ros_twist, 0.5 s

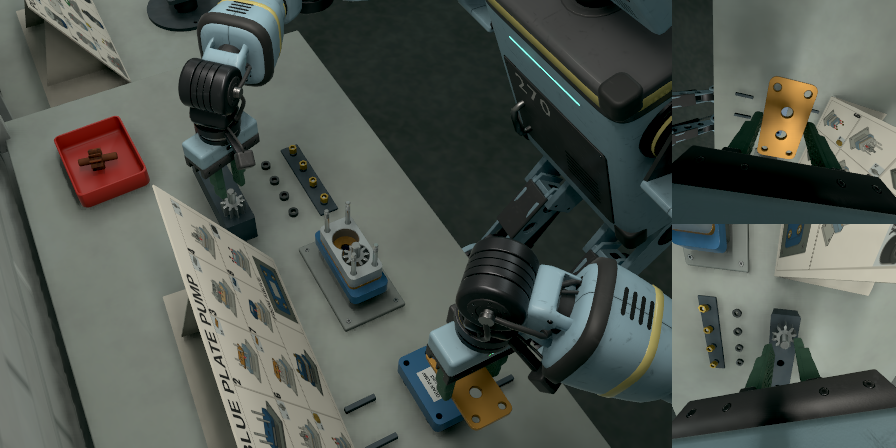R 609 -165 121, 0 0 -100, 94 34 0, 28. L 472 324 197, 0 0 -100, 100 1 0, 58. Base. Camera 775 598 992, -26 -55 -79, -90 44 -1

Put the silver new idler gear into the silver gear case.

right_twist: {linear: {x: 0.001, y: -0.002, z: -0.049}, angular: {x: 0.00, y: 0.00, z: 0.00}}
right_gripper: {position: 0.028}
left_twist: {linear: {x: 0.000, y: 0.000, z: 0.000}, angular: {x: 0.00, y: 0.00, z: 0.00}}
left_gripper: {position: 0.048}
cmd_vel: {linear: {x: 0.000, y: 0.000}, angular: {z: 0.000}}
